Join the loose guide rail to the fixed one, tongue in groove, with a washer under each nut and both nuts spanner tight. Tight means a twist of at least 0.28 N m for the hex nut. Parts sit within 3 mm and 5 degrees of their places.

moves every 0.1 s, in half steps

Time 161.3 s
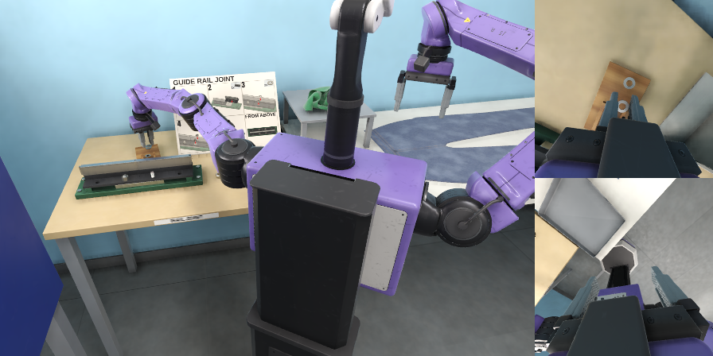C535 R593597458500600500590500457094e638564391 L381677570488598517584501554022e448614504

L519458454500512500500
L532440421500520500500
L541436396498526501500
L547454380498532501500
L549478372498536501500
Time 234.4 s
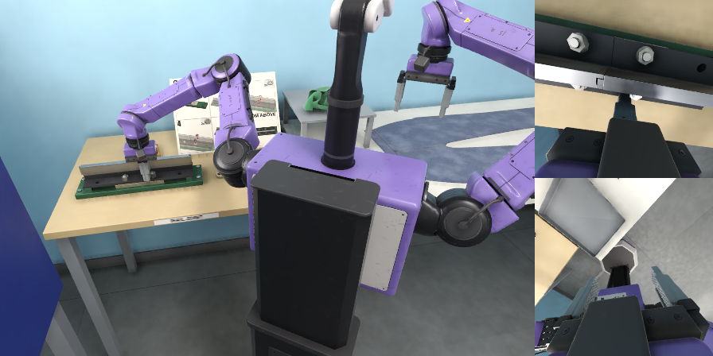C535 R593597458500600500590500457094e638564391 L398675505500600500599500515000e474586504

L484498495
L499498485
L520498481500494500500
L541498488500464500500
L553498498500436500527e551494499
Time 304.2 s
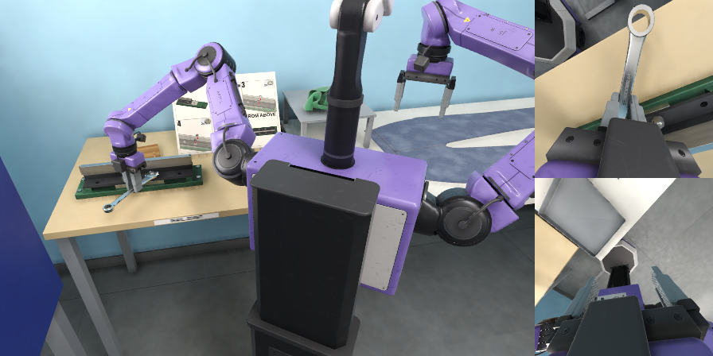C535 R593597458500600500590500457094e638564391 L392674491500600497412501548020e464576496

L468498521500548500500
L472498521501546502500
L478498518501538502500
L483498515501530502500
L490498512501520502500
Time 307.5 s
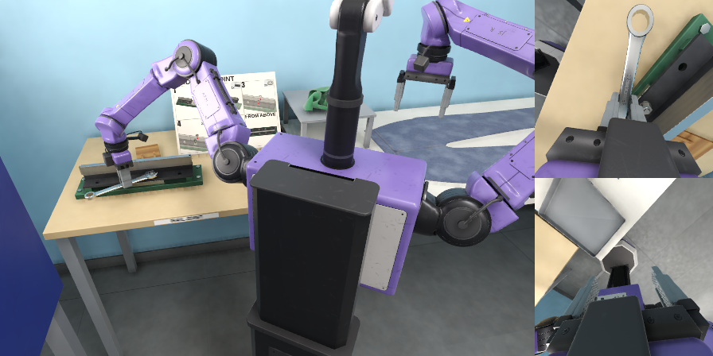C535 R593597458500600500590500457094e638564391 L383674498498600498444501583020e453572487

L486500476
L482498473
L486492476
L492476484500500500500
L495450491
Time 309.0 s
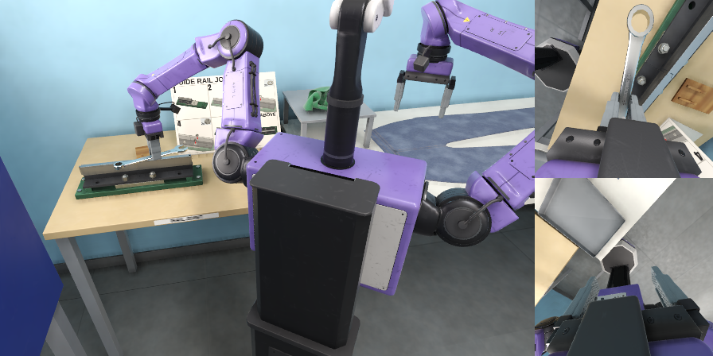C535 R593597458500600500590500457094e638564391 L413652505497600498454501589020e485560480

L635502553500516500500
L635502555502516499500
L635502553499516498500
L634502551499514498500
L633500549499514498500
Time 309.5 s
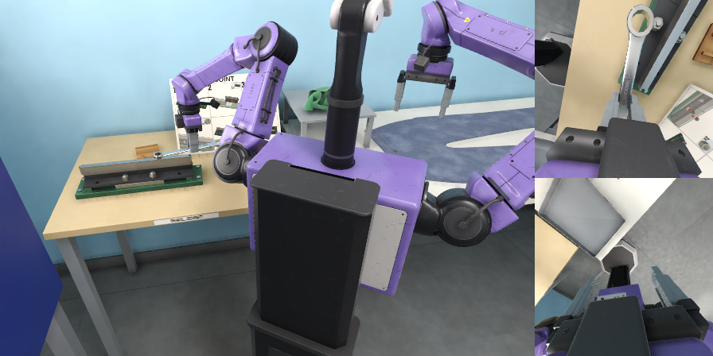C535 R593597458500600500590500457094e638564391 L441652516496600498464501593020e505560474

L634500548501514497500e555504458
L634500547501514497500e532492452
L635502546501516497500e510482453
L632510543500514500500e490478463
L622524541500514500500e476480483
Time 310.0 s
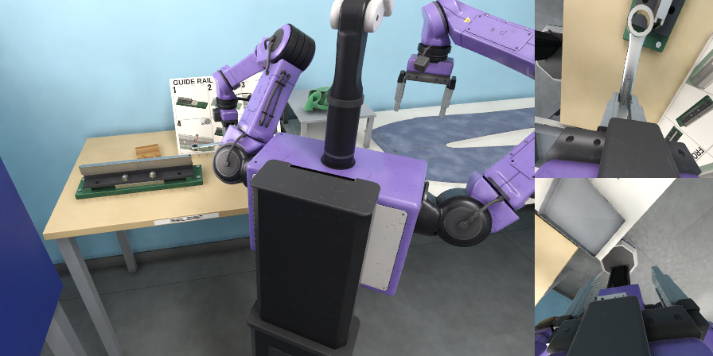C535 R593597458500600500590500457094e638564391 L470653526496600498474501597020e512559464

L601540536501510497500e471488504
L570550527501508497500e481498521
L544558516e492508529
L522562509
L513564504
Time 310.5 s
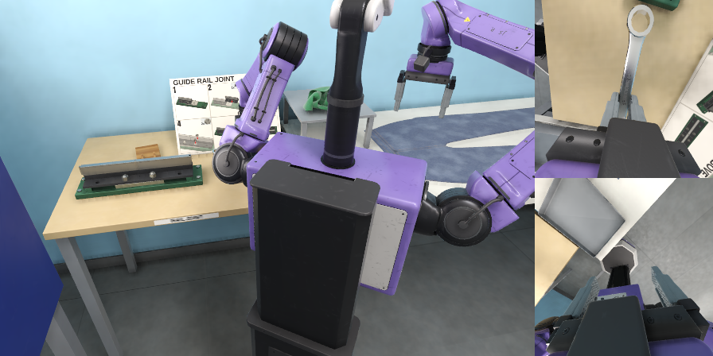C535 R593597458500600500590500457094e638564391 L484663532496600498479501598020e509559468

L505564502
L500564500
L497566499
L498566501
L498566501
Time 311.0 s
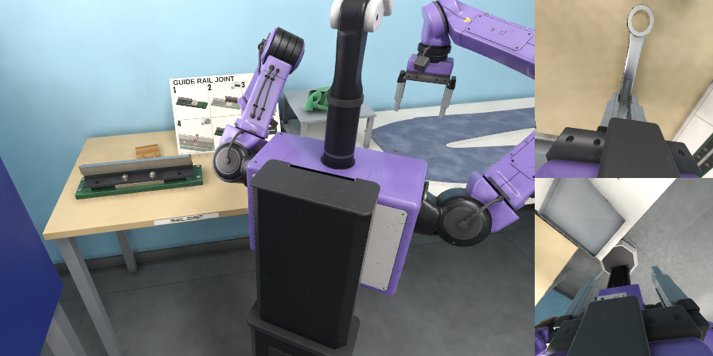C535 R593597458500600500590500457094e638564391 L485676532497600498479501598020e509564477

L500558500
L500540500
L502520499
L502506499
hold
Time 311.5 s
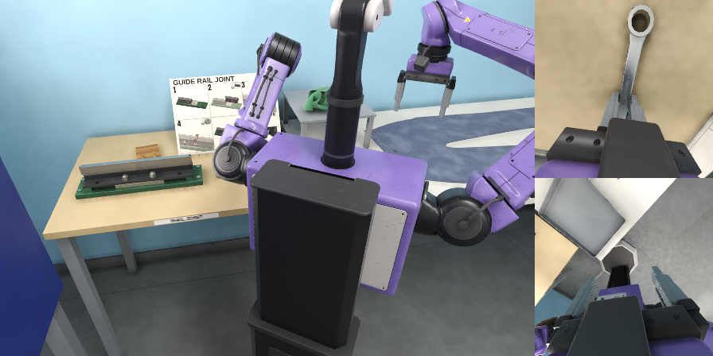C535 R593597458500600500590500457094e638564391 L485686532496600498479501598020e508567482

hold
hold
L500502500500500500520
hold
hold
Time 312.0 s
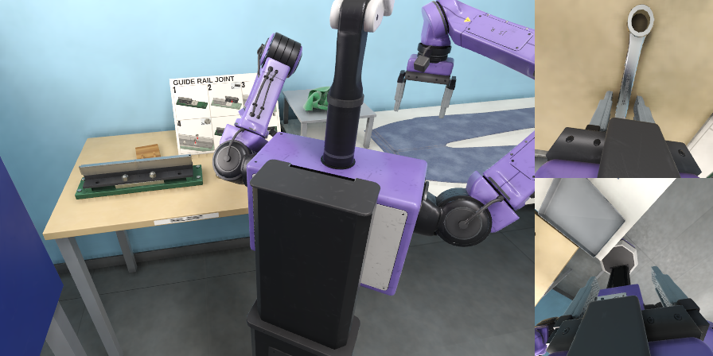C535 R593597458500600500590500457094e638564391 L485686532496600499479501598040e508568482

hold
L499498498
L502476499
L503446501
L503410501
L500384500
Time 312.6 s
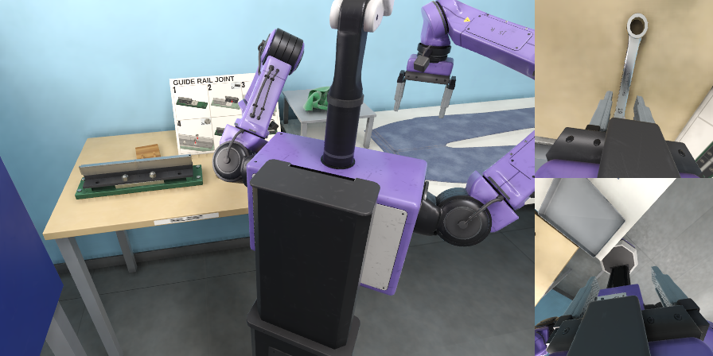C535 R593597458500600500590500457094e638564391 L485676532496600499479500598040e509564477

L500380500e507462429
L500390500e506470436
L502426499e505482457
L500462500e501492479
L500488500e500498496
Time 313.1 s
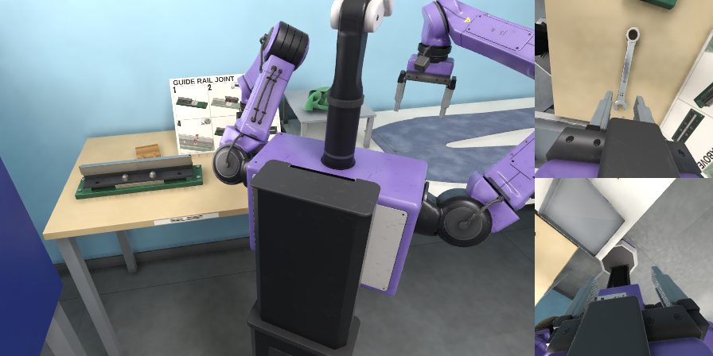C535 R593597458500600500590500457094e638564391 L485659532496600499479500598040e510558465

hold
hold
hold
hold
hold
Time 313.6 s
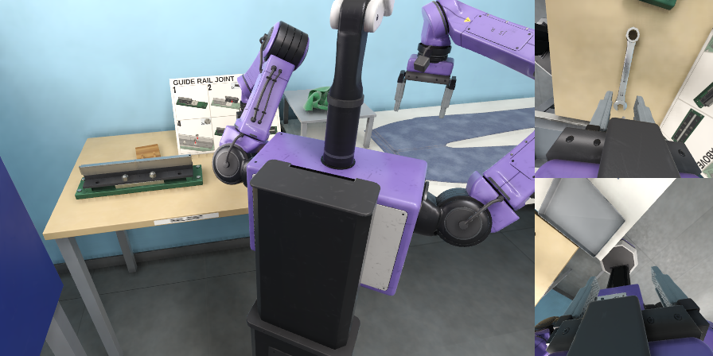C535 R593597458500600500590500457094e638564391 L485659532496600499479501598040e510558466

hold
hold
hold
hold
hold
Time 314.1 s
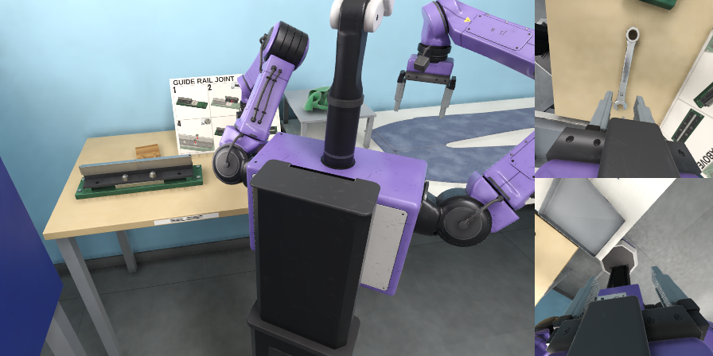C535 R593597458500600500590500457094e638564391 L485659532496600498479501598040e510558466

done
